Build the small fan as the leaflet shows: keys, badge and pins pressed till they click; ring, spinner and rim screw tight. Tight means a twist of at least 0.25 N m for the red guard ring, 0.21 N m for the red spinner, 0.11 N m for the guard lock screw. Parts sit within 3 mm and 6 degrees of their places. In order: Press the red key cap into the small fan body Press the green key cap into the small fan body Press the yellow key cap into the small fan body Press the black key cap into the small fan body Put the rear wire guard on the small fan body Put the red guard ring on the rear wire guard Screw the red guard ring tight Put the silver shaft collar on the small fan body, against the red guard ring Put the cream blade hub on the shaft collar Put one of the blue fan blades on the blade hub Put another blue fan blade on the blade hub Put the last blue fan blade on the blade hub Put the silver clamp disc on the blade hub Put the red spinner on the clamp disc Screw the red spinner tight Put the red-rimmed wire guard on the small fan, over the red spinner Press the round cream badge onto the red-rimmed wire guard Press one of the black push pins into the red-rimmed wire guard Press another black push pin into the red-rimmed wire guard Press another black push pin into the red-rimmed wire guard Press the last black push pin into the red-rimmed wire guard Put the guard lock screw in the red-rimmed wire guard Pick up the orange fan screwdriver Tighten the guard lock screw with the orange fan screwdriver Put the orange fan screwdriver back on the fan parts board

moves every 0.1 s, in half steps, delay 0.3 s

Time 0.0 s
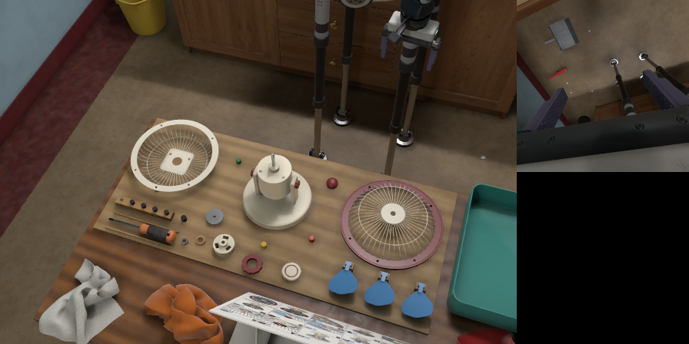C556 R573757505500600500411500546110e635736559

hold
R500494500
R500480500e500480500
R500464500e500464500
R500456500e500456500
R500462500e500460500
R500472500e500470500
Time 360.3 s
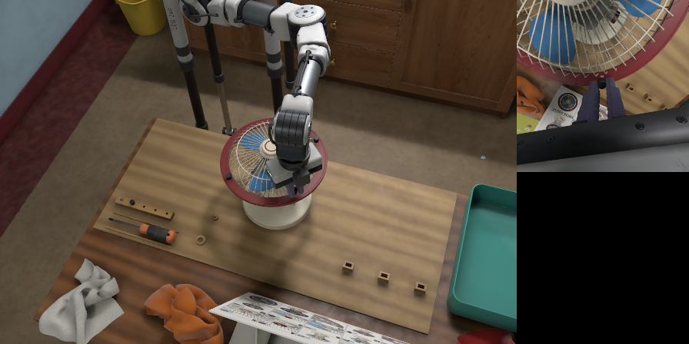C556 R498764415500600499591500542011e510722503

R500516500
R498514499
R498514499
R498516499
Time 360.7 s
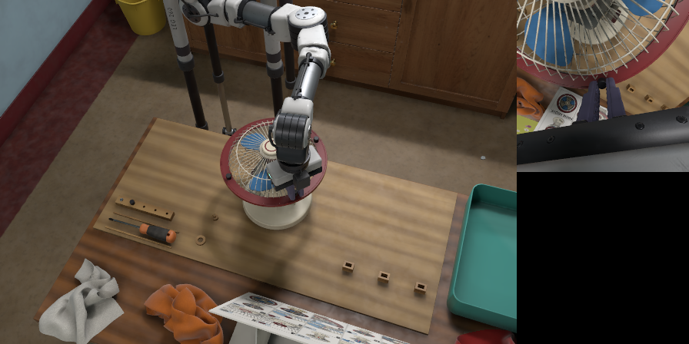C556 R498766415500600499591500542011e511723503

R500516500
R500516500
R500514500
R500516500
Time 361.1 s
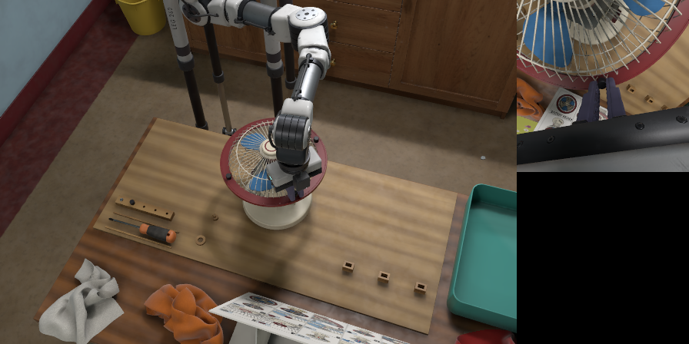C556 R498767415500600499591500542011e511724503

R500516500
R500518500
hold
hold
R501502498500500500514
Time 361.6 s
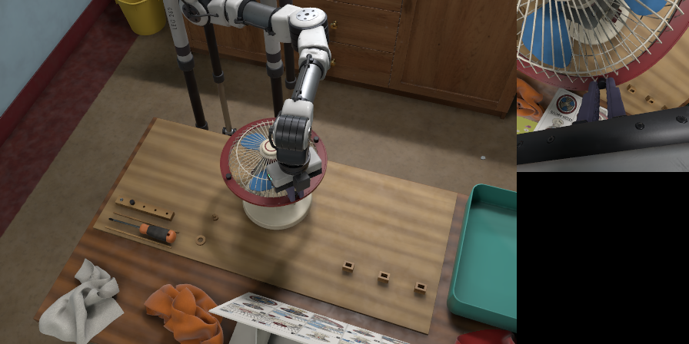C556 R498768415500600499591500542011e511724503

R501502498500500500512
hold
hold
hold
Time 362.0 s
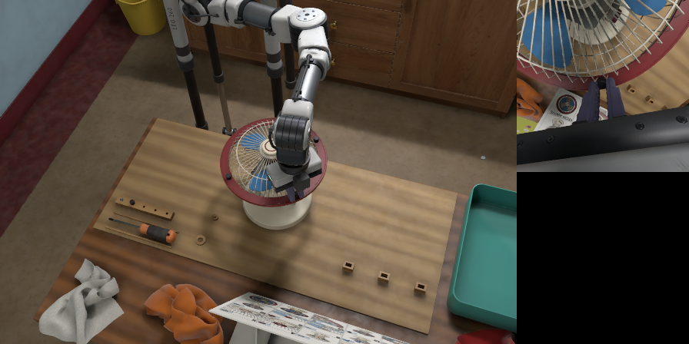C556 R498768415500600499591500542011e511724503

hold
R500496500
R501492498502500501500
R491476497502498501500
R477456494500496500500
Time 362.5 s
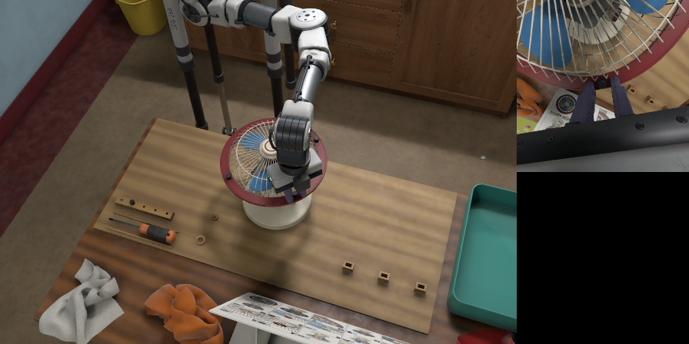C556 R498768414500600499591500542023e511724503

R451444495500492500506
R422442497500486500500e473466480
R400448499501480498500e469462480
R388456504501478498500e466468477
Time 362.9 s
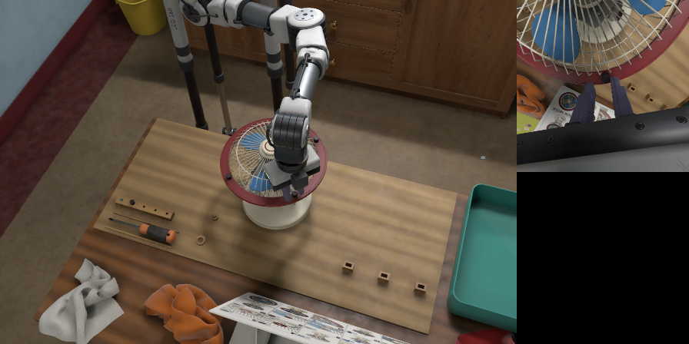C556 R495761413500600499590500544023e508721501

R384478508502478501500e470480478
R385506517501478503500e481496482
R388534527499478502500e490508486
R393552531500478500500e493514489
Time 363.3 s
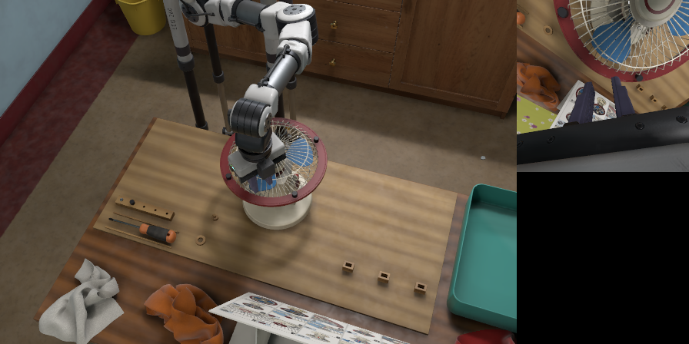C556 R473751414501600500583500556029e501714496

R398560533500480500500e489518483
R400562534502480501500e486520480
R400564536501480503500e481520476
R400564536499480502500e477520475
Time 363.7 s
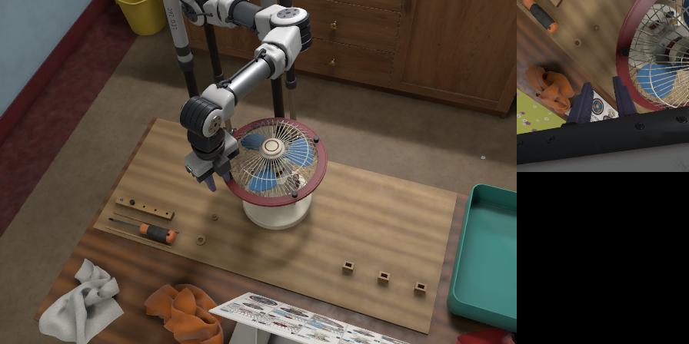C556 R450759420501600500573500569029e499716493

R400564536500480500500e469522469
R401562536502480501500e463520467
R402562534501480503500e457520465
R403562532499480502500e452524463
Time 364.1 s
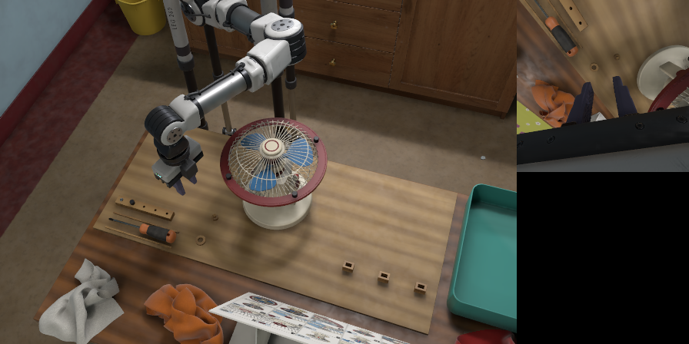C556 R428772427500600500562500579029e494721487

R403562532500480500500e447524464
R402564534500480500500e441524463
R410562531499480502500e442524468
R422558527499484502500
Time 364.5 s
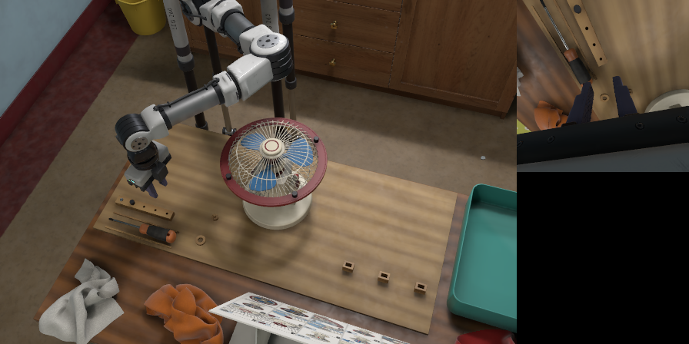C556 R405787436500600500548500588029e483725480

R446552519500488500500
R473540509
R492526504
hold
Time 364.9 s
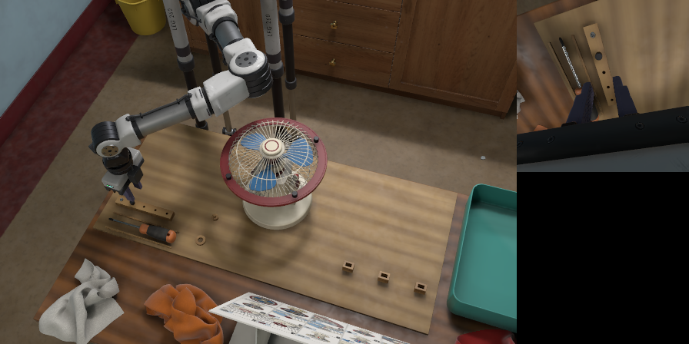C556 R389799441500600500537500593029e472731474

R500502500
hold
hold
R500514500
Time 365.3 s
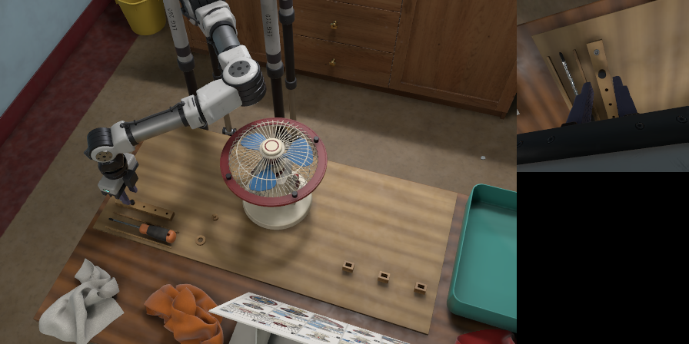C556 R387803442500600500536500593029e471733473

R500528500
R500532500
R500530500
R500526500e498506499
R499520502
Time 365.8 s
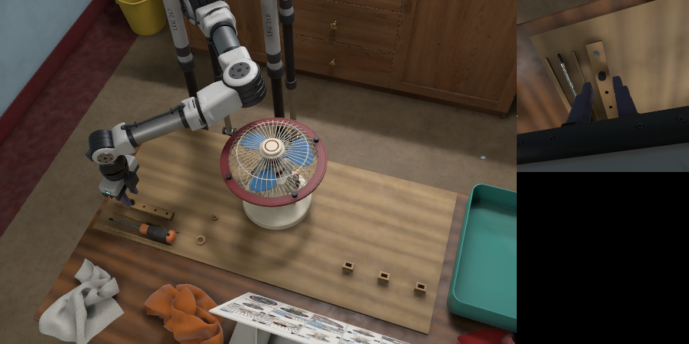C556 R387807442500600500536500593029e471736473

R500510500
hold
hold
R500500500500500500471
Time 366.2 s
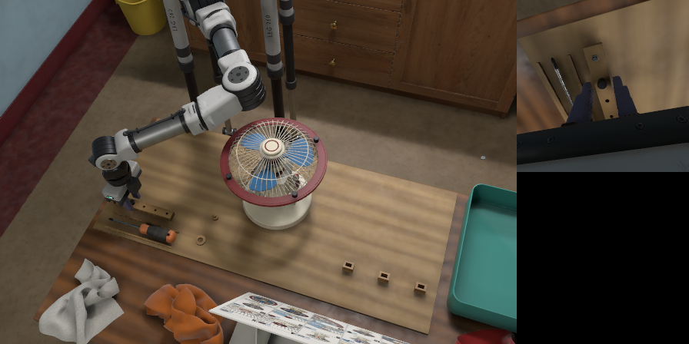C556 R387812442500600500536500593029e471737473

hold
hold
hold
hold
hold
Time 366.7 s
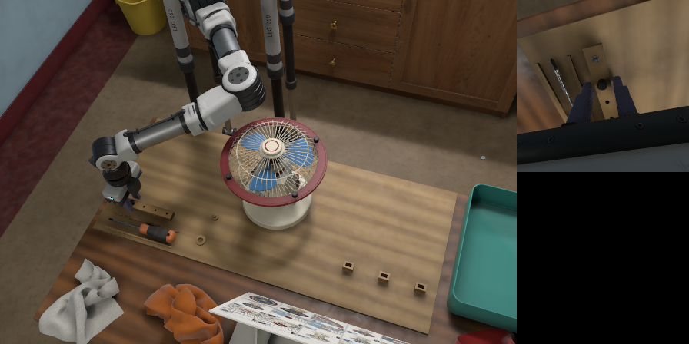C556 R387812442500600500536500593017e471737473

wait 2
R500488500
R502476501499498502500
R509466505500492500500
R522462510500482500500
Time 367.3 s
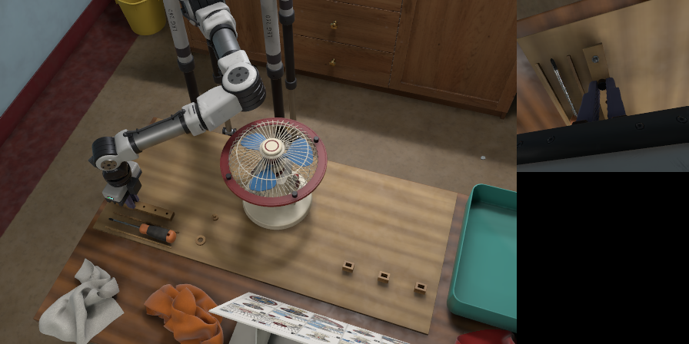C556 R387812442500600500536500593011e471737473

R542458520500464500500e543466522
R564454530502446501500
R580444538502434501500
R589438541500426500500e581450558
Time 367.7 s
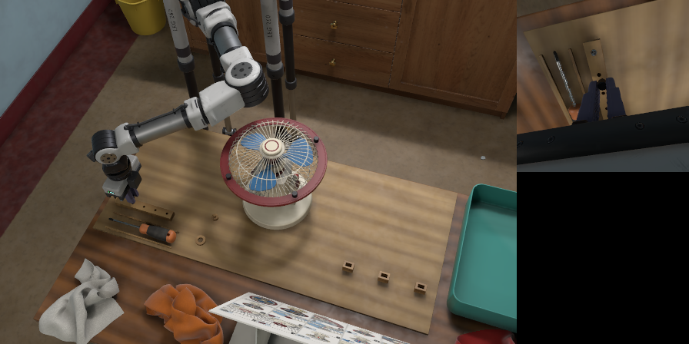C556 R392804444500600500522500598011e476732475

R593436543501422498500e582446566
R594436545503420499500e579448576
R594438545502420501500e575450585
R592438545502420501500e569452591
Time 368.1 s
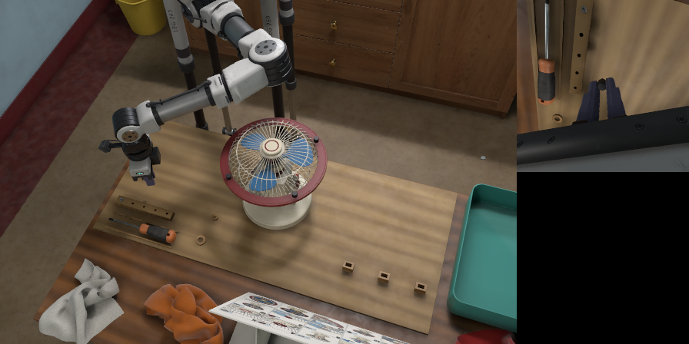C556 R408793451499600499477501597011e494722487

R592436545503420499500e568480589
R594436545503420499500e564490594
R596438542503420499500e556482602
R597440538501420498500e551496598
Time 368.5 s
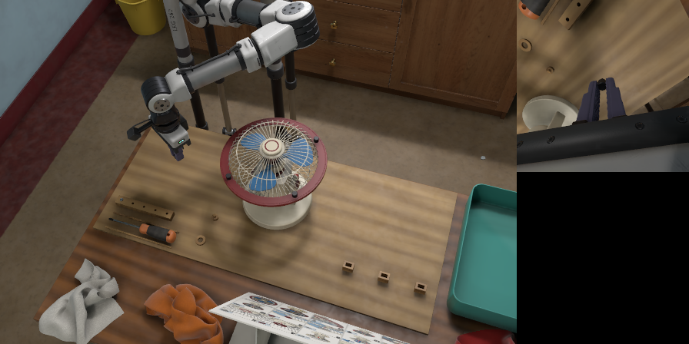C556 R427779461499600499427500568011e509713506

R603446527501420498500e544504595
R607454516502422501500e533492595
R602462508502428501500e520480586
R589472503500438500500e511482570
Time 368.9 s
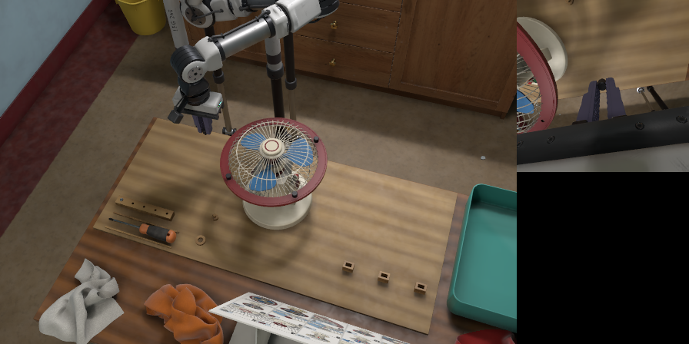C556 R448766469500600499401500516011e520712527

R568494500501456498500e506492547
R546512496501472498500
R524524494500484500500
R508526495
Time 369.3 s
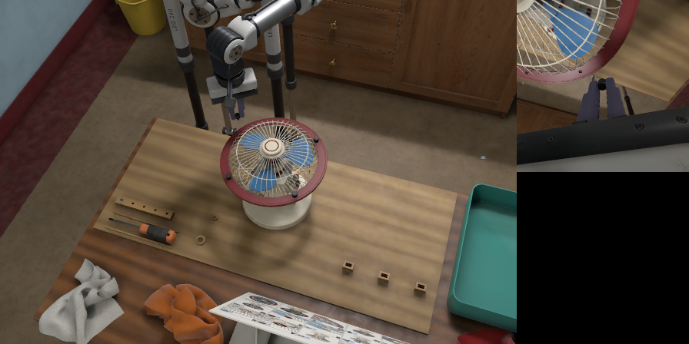C556 R469759471500600500406500465011e524709542

R503516497
R501506498
hold
hold
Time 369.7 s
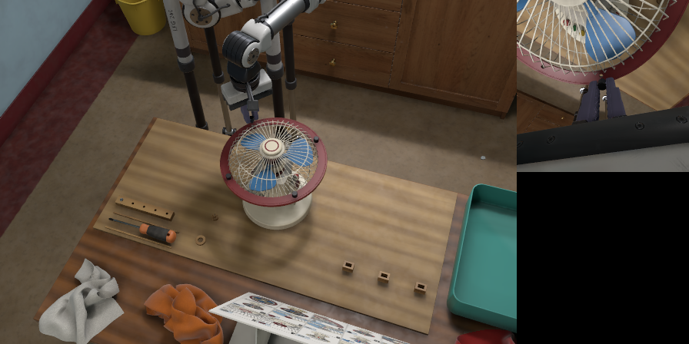C556 R473764470500600500409500458011e525711543

hold
R501506503
R500512504
R500514504
R499514502
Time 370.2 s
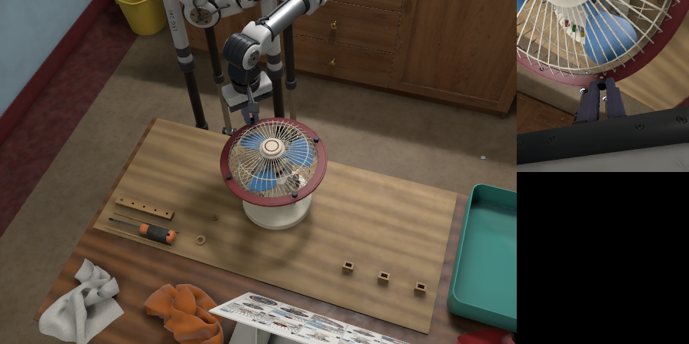C556 R473764470500600500409500458011e525712543

R500514500
R499514502
R499514502
hold
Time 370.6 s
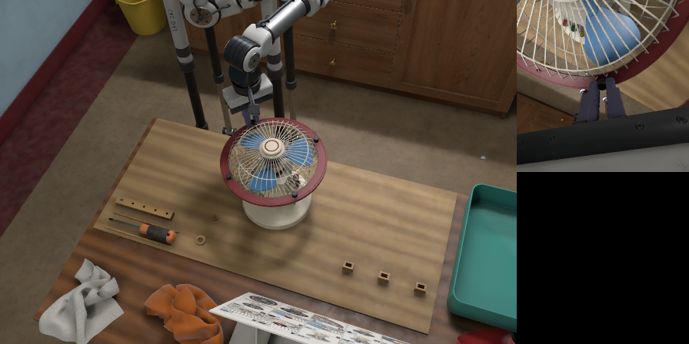C556 R473767470500600499409500458011e525713544

R499512502
R499510502
R499510502
R499512502
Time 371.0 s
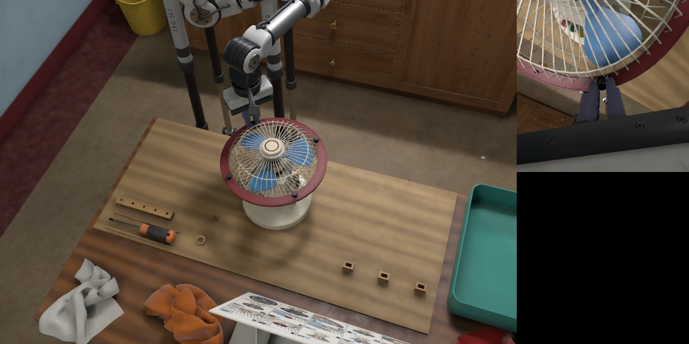C556 R473768470500600499409500458011e526714544

R499514502
hold
hold
R499514502
hold
hold
R501502498500500500514
R501502498500500500512
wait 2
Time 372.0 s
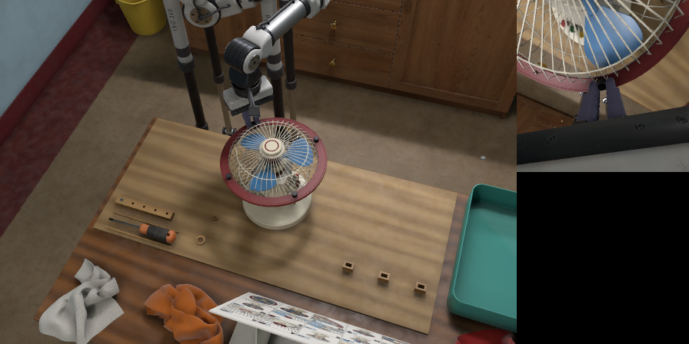C556 R473768470500600499409500458011e526714544

hold
hold
R499496502502500501500
R498490506
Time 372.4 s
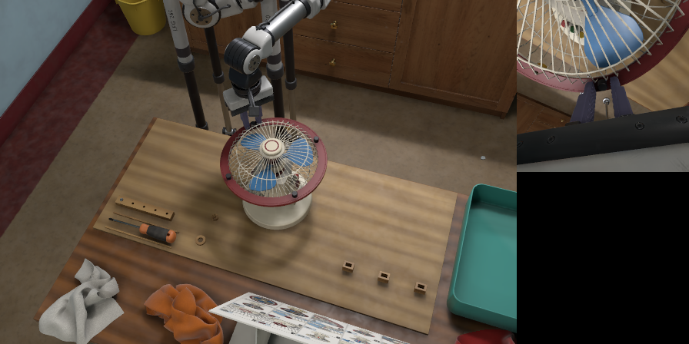C556 R473768470500600499409500458023e526714544

R485480507502504501500
R462468510501508498500
R433468507501514498506
R404482505500520500500e476474442
